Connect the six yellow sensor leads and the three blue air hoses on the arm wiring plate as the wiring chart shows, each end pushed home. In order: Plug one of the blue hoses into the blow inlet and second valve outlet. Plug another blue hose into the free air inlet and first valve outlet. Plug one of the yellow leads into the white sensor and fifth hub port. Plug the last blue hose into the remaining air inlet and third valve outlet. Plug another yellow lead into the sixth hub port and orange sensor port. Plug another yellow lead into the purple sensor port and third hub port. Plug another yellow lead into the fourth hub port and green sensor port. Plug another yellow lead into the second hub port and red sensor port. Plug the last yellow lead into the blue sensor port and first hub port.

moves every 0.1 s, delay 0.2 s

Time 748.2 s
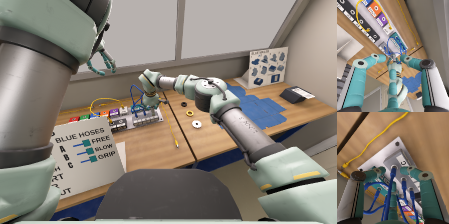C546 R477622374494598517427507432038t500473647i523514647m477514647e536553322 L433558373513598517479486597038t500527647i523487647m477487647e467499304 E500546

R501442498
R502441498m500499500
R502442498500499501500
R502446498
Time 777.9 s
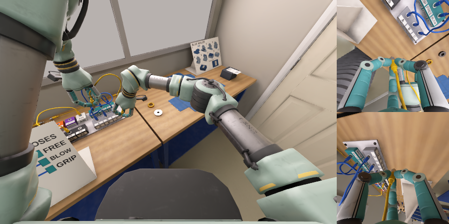C546 R443607352456590504497503400007t500487644i509506643m490505643e535554322 L422580342501600501459499591007t500512644i509494643m490495643e469491298 E500546

R549467513493522487500i474482476 L520499555506495496500e492523522
R550467513494523487500 L521499556506495496500
R551466514495523487500 L521499557506495495500e493532526
R550466513496523487500 L522498557506496495500e494536527
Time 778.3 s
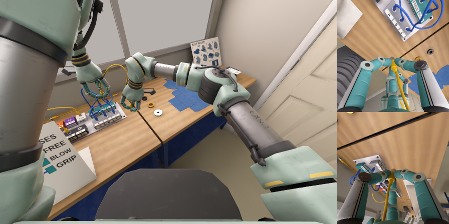C546 R459597357470595506473497404007t500487644i510505643m490505642e541544323 L428580361505600508453496588007t500512644i509494643m490495643e466497303 E500546

R549468513496522487500 L521499554506496495500
R545470511497521488500 L519499550506496496500e491537524
R536476509498517490500 L515499540505497497500e492534521
R527482506499513493500 L511499529504498498500e493528516
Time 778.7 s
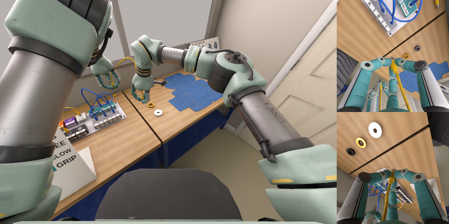C546 R473589361483598507453498412007t500487644i510505643m490505642e545533321 L434580377509599513450493586007t500512644i509494643m490495643e465507310 E500546

R516489503 L508498516
R509494500t500524483m526482477 L505498507502499499500
hold
hold
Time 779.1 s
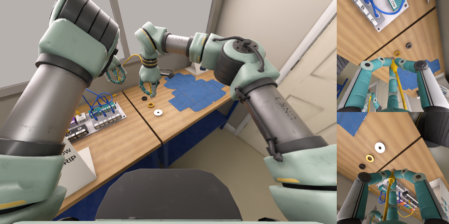C546 R481584363492599507441501419007t500487644i510505643m490505642e546529320 L437580386511598517448492585007t500512644i509494643m490495643e464512313 E500546

hold
hold
hold
B500506505
B499517513
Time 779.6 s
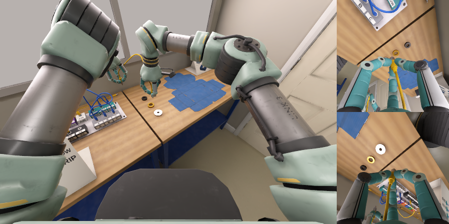C546 R482584363492599507441501419007t500487643i510505643m490505642e546529321 L437580387511598517447491584007t500512644i509494643m490495643e464512314 E500546

B497530523
B496541532
B495550539
L494500497500500499500 B495557544
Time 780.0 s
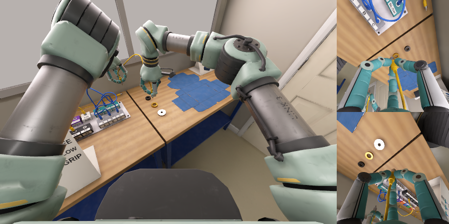C546 R480584363491599507441501419007t500487643i510505643m490505642e538529320 L436579386511598517447491584007t500512644i509494643m490495643e456512312 E500546

B494561547
B494561548
B493559547
B494555543
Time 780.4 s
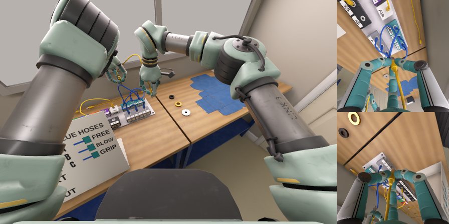C546 R482584363492599507441501419007t500487643i510505643m490505642e542529320 L437580386512598517447492584007t500512644i509494643m490495643e460512312 E500546

B495548538
R503498498t500525483i474482477m525481477 B497538530
B498527521
B499514511
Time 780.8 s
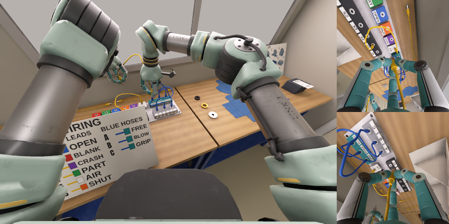C546 R482584363493599507441502419007t500487643i510505643m490505642e546529321 L438580386512598517447492584007t500512644i509494643m490495643e463512313 E500546

hold
hold
hold
hold
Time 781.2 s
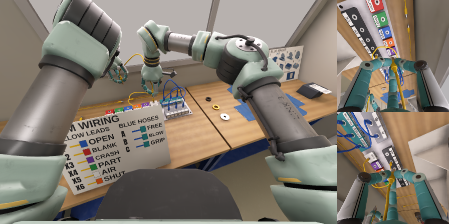C546 R483584363492599507441501419007t500487643i509505643m490505642e549529321 L439580387512598517447491584007t500512644i509494643m490495643e466512313 E500546

hold
hold
hold
hold
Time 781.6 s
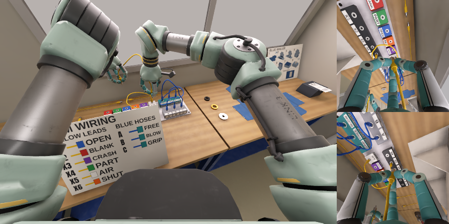C546 R482584363492599507441501419007t500487643i509505643m490505642e546529320 L437580387512598517447491584007t500512644i509494643m490495643e464512314 E500546

hold
hold
hold
hold
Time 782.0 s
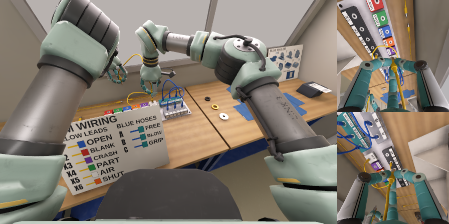C546 R482584363492599507441501419007t500487643i509505643m490505642e546529320 L437580387512598517447491584007t500512644i509494643m490495643e463512314 E500546

Lt500474482i473519475m528520474
R501503498 L500497498
R501509498 L501495498
R501520498 L501492498
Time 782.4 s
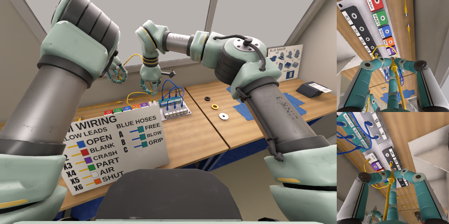C546 R482584363492599507441501419007t500487643i509505643m490505642e546529320 L437580387512598517447491584007t500513644i510495643m490495643e464512314 E500546

R500530498 L501489498
R500541498 L500487497
R500548499 L499485497
R500551499 L499484497
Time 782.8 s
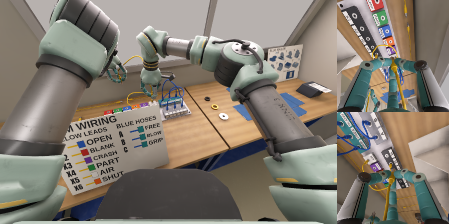C546 R481590363492599507441501419007t500487643i509505643m490505642e547534322 L437578387512598517447491584007t500513644i510495643m490495643e463511313 E500546

R499551500501500500500 L500485498
R498548504502500500500 L500490498
R496543508503500501500 L500496497
R495537514505500501500 L500504497
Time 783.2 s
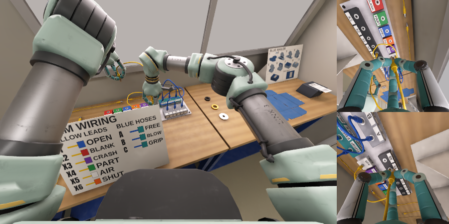C546 R481608364492599508441502419007t500487643i509505643m490505642e547544323 L437573386512598517447491584007t500513644i510495643m490495643e463510312 E500546

R493530519506500502500 L500510498
R493524521507500502500 L501514498
R494519520506500502500 L501515498
R495514516505500502500 L501512498
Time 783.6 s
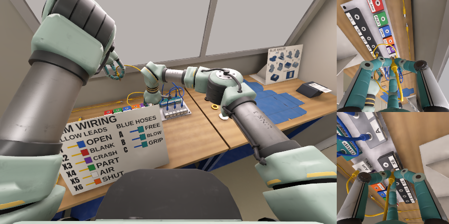C546 R479618368491599512441504419007t500487643i509505643m490505642e543552323 L437575386512598517447491584007t500513644i510495643m490495643e463511313 E500546

R497509511504500501500 L502509498
R499504506503500501500
Rt500526482i475482477m525481478
hold
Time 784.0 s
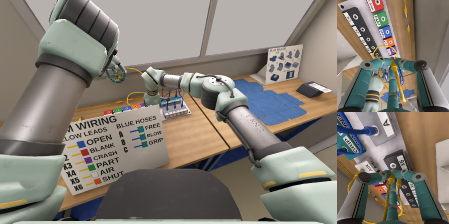C546 R477623374489598517441508420007t500487643i509505643m490505642e541555323 L437579386512598517447491584007t500513644i510495643m490495643e464512313 E500546

hold
R501501499
R501503500
R501506500
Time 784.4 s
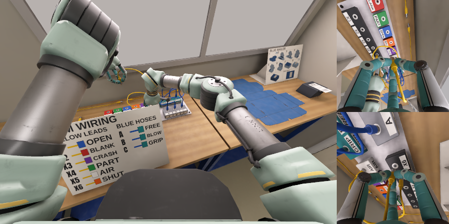C546 R477623374489598518441508420007t500487643i510505643m490505643e541555323 L437580386512598517447491584007t500513644i510495643m490495643e464512313 E500546

R500508499
R500509499
R501510498
R501511498
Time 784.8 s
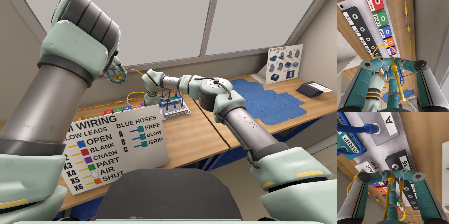C546 R477626375489598518441508420007t500487643i510505643m490505643e540557323 L437580386512598517447491584007t500513644i510495643m490495643e464512313 E500546

R502512498
R502514499
R501515500
R501513500
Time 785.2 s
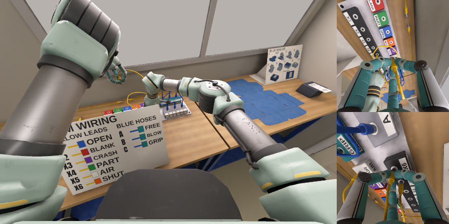C546 R477628375489598518441508420007t500487643i510506643m490505642e540559323 L437579386512598517447491584007t500513644i510495643m490495643e464512314 E500546

R501511500
R501504500t500523485i472484476m528485476
R501501500
R501498500
R501496500
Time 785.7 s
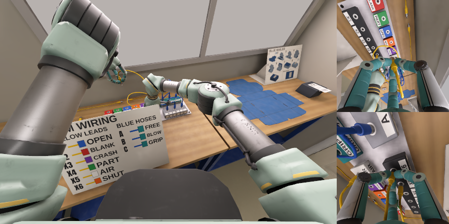C546 R477629375489598518441508420007t500488643i510506642m490505642e539560323 L437579387512598517447491584007t500513644i510495643m490495643e463513315 E500546

hold
hold
hold
Rt500512493i484490489m515490490
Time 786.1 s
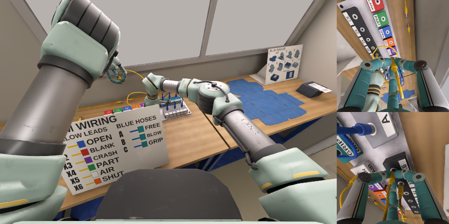C546 R477629375489598517441508420007t500488643i510506643m490506642e540559323 L437580386512598517447491584007t500513644i510495643m490495643e464512314 E500546

Rt500501500i499500500m501500500
Rt500499500i501501500m499501500
Rt500498500i502501500m498501500
Rt500497499i502501499m497501499
Rt500492501i507503501m493503501
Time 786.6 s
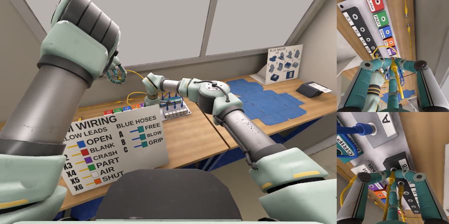C546 R477629375489598518441508420012t500486644i512508644m489507643e540559323 L437580386512598517447491584007t500513644i510495643m490495643e464512314 E500546

Rt500491502i510505502m491505502
Rt500492502i509505503m492504503
Rt500495502m494503502
Rt500497501
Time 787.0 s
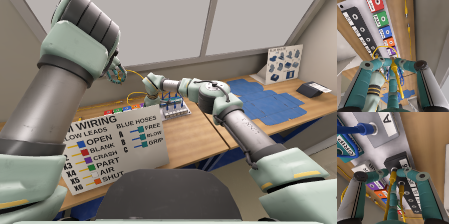C546 R477629375489598518441508420031t500476645i521512645m481511645e540559322 L437580386512598517447491584007t500513644i510495643m490495643e464512313 E500546

Rm498501501
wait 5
R501496498
R501492498
R501483498
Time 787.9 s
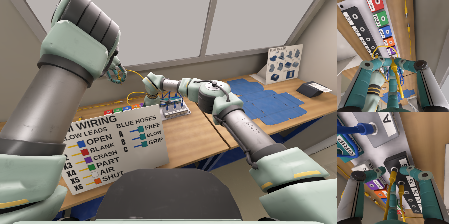C546 R477629375489598518441508420037t500474646i523514646m477513647e540559323 L437580386512598517447491584007t500513644i510495643m490495643e464512313 E500546

R501473498
R501462498
R501451497
R501442497
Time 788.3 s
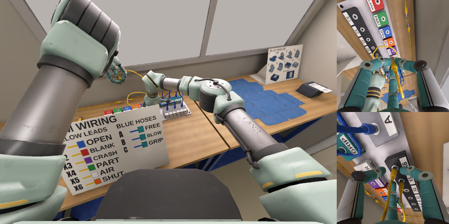C546 R477622375489598518441508420037t500474646i523514646m477513647e541555323 L437580386512598517447491584007t500513644i510495643m490495643e464512313 E500546

R501435498499500500500
R504434499 L501498500501500500500
R509435501 L502499504502500500500
R519442503500500500500 L503499512505500501500
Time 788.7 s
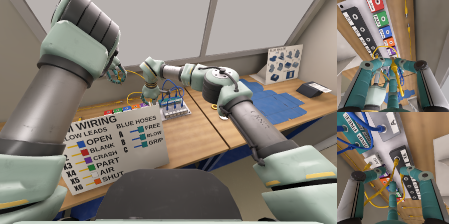C546 R477604375489598518441508420037t500474646i523514646m477513647e541543322 L437580386512598517447491584007t500513644i510495643m490495643e464512313 E500546

R532451508 L504499520508500502500
R545461512 L506500529511500504500
R556470516 L508501537513500504500
R559478516 L509506539514500505500
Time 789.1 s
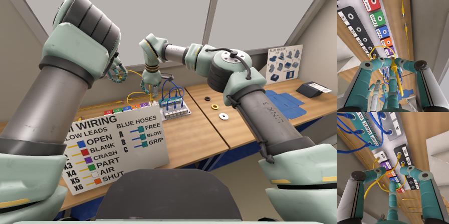C546 R483589377489598518441508420037t500474646i523514646m477513647e546533322 L437580391511597522447487584007t500513644i510495643m490495643e464514315 E500546

R555484515 L508514536513500504500
R542488511 L506524528511500503500
R528492507 L504536518
R516494503 L502545509505500501500e499528510
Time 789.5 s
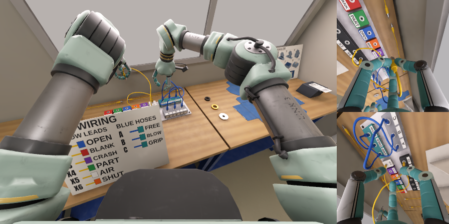C546 R501582382489598517441508420037t500474646i523514646m477513647e557530321 L439583404506593536448472581007t500513644i510495643m490495643e464521317 E500546

L500553503e498531510
L500555499501499501500e497531510
L501556496499499500500
R501499498 L503551492497499500500
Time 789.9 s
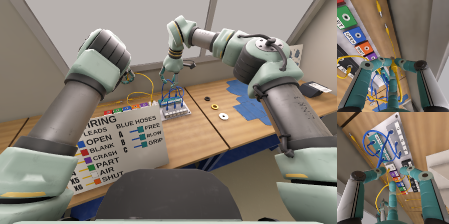C546 R505581384489598517441508420037t500474646i523514646m477513647e560529321 L440596407505592540449468580007t500513644i510495643m490495643e465529319 E500546

L504545487495500499500
L506537480492500498500
L508529474489500497500
L509523471487500496500
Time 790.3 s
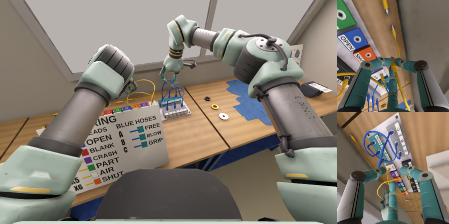C546 R505581384489598517441508420037t500474646i523514646m477513647e560529321 L441614404506593535448473581007t500513644i510495643m490495643e465536321 E500546

L509518471487500496500i470517473m530517473
L508514475489500497500
L506510480492500498500
L504505486494500499500
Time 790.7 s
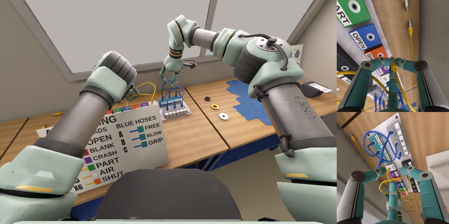C546 R505581384489598517441508420037t500474646i523514646m477513647e560529321 L443621397509597524447484583007t500512644i509494643m490494643e466538321 E500546

hold
L501500495
hold
hold
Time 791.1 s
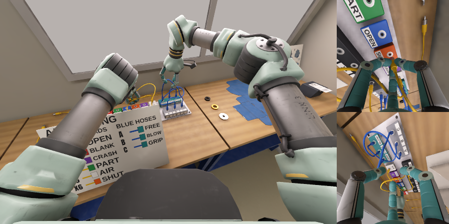C546 R505581384489598517441508420037t500474646i523514646m477513647e560529321 L444623393510598518447490584007t500512644i509494643m491494643e466539321 E500546

hold
hold
hold
R500499498
R500499497
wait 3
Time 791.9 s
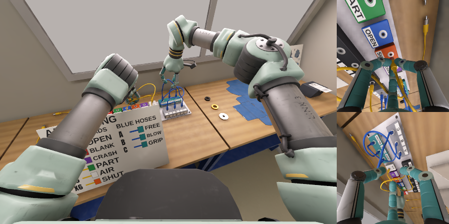C546 R505581383489598517441508420037t500474646i523514646m477513647e560529321 L445623392510598517447491584007t500512644i509494643m491494643e466539321 E500546

L501500499
L501503499
L501505499
L501507498500500501500
L501509498
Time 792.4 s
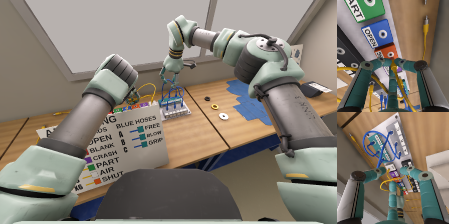C546 R505581383489598517441508420037t500474646i523514646m477513647e560529321 L445624393510598517447491584007t500512644i509494643m491494643e466540322 E500546

L501510498
L501511498
L500511498
L500513498
